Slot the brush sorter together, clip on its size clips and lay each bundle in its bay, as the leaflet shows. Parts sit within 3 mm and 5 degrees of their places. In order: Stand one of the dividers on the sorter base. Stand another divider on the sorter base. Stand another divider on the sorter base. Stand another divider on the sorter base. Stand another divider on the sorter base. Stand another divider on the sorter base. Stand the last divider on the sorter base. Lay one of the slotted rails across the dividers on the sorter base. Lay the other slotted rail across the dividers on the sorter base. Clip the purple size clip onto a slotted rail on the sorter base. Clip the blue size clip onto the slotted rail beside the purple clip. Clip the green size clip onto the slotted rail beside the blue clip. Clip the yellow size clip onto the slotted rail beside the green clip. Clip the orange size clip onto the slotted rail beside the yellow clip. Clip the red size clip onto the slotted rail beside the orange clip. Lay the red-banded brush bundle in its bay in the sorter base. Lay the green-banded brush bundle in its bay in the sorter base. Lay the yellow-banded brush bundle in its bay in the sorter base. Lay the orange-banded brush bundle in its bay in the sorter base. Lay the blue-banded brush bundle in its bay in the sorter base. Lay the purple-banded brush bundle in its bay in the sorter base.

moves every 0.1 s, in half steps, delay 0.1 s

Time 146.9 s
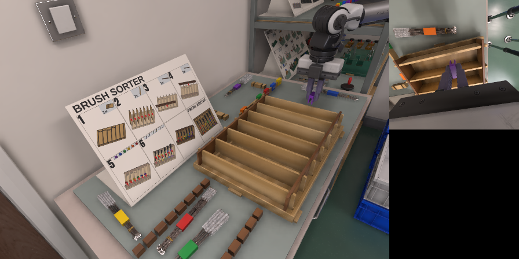C535 R589594412500600501575500434012e677536427

R551502442
R543506452
R532516467
R521524479
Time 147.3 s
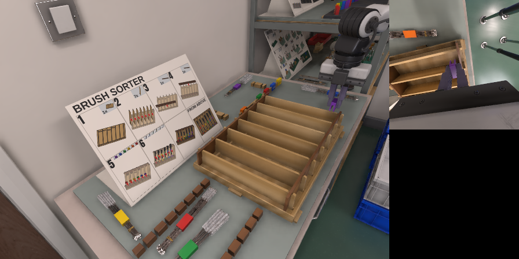C535 R600595400500600500575500434012e687536424

R511524488500500500500
R503518495
hold
R500504500
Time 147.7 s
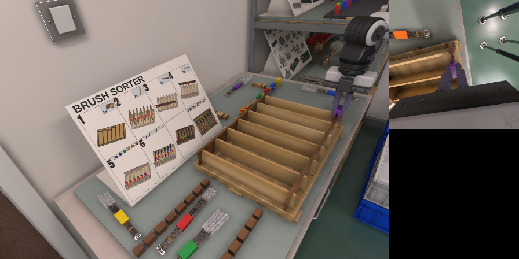C535 R602599398500600500575500434012e688537423

hold
hold
R500502500
R497506500
R497508500
